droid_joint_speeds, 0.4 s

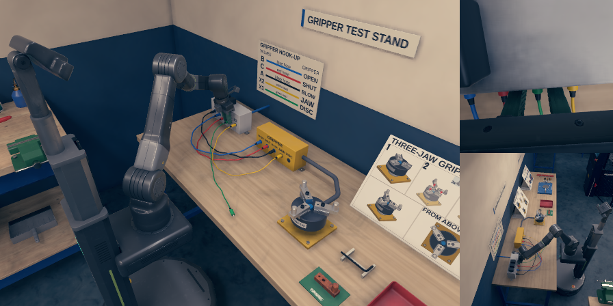R joints -34 47 67 -8 57 38, 633 283 915, 21 0 -98, 0 -100 0, 26. Torso joints 405. Base. Camera -210 -913 1764, 47 66 -59, 81 -59 -2

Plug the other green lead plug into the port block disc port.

[-0.02, -0.07, 0.01, 0.00, 0.07, 0.01, 0.77, 0.000, 0.000, 0.000, 0.000]
